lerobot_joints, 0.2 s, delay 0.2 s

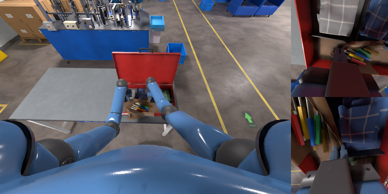R joints -18 36 48 1 -88 -71, 594 -42 861, -7 0 -100, 100 -2 -7, 11. L joints -6 19 84 3 -100 5, 558 158 904, 4 -5 -100, -3 -100 5, 4. Torso joints 759. Base. Head 0 58. Camera 100 0 1671, 53 0 -85, 0 -100 0
{"right_j1.pos": -18.2, "right_j2.pos": 36.1, "right_j3.pos": 48.2, "right_j4.pos": 1.2, "right_j5.pos": -88.0, "right_j6.pos": -70.8, "right_grip.pos": 12, "left_j1.pos": -5.6, "left_j2.pos": 19.1, "left_j3.pos": 83.7, "left_j4.pos": 2.8, "left_j5.pos": -100.4, "left_j6.pos": 4.7, "left_grip.pos": 4, "t1.pos": 759.2, "forward.pos": 0.0, "left.pos": 0.0, "turn_left.pos": 0.0, "pan.pos": -0.1, "tilt.pos": 58.0}

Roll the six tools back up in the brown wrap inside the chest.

{"right_j1.pos": -18.0, "right_j2.pos": 35.8, "right_j3.pos": 51.4, "right_j4.pos": 1.2, "right_j5.pos": -90.9, "right_j6.pos": -70.9, "right_grip.pos": 16, "left_j1.pos": -5.8, "left_j2.pos": 19.4, "left_j3.pos": 83.3, "left_j4.pos": 2.6, "left_j5.pos": -100.5, "left_j6.pos": 4.8, "left_grip.pos": 2, "t1.pos": 759.2, "forward.pos": 0.0, "left.pos": 0.1, "turn_left.pos": 0.0, "pan.pos": 0.0, "tilt.pos": 58.0}
